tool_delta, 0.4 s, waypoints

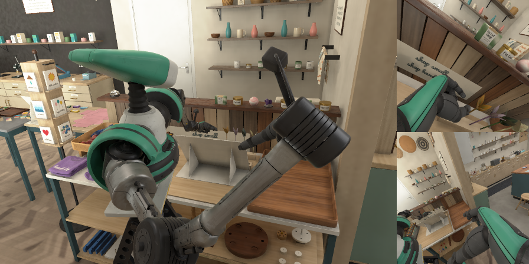R 124 225 476, -41 57 71, 87 0 50, 96, tips 15 -12 123, 21 106 124, 4 106 125, -13 107 122, -28 104 102. L 76 713 1680, 92 39 -1, 5 -15 -99, 9, tips 15 -30 125, 15 -64 125, 6 -44 74, -10 -40 66, -22 -39 60. Base. Camera 924, -2 40 92, 100 5 0

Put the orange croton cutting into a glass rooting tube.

R500500500t500500500i500500500m500500500r500500500 L483501557500477505501t500500500i499500500m500500499r500500500l500500500 B500500500
